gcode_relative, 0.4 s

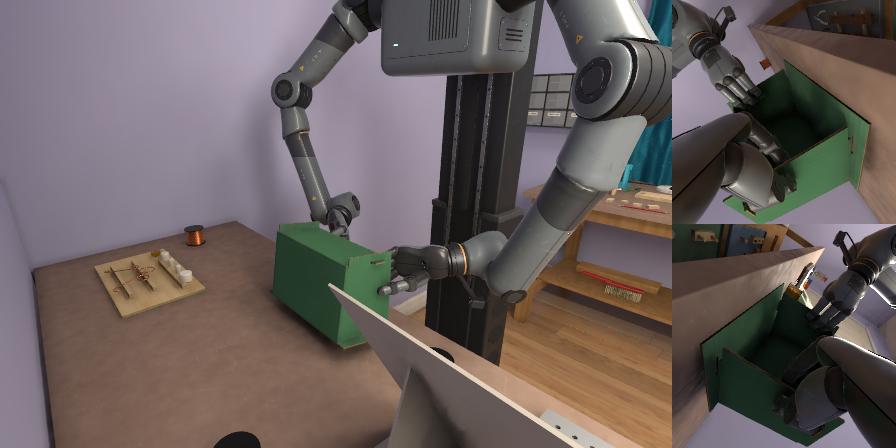R 363 -92 102, 99 4 -12, -4 100 0, 0, tips 17 42 122, 24 55 123, 6 56 124, -13 56 121. L 355 126 102, 99 4 -14, -4 100 1, 0, tips 17 -39 123, 24 -52 123, 6 -52 123, -13 -52 121. Base. Camera 780 574 445, -56 -76 -34, -80 60 -2

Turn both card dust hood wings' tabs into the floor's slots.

T1 G91 G1 X9.2 Y-0.4 Z-4.7 A0.1 B5.2 C0.0 S0.0
T2 G91 G1 X9.3 Y0.0 Z-3.7 A-0.3 B5.2 C-0.1 S0.0
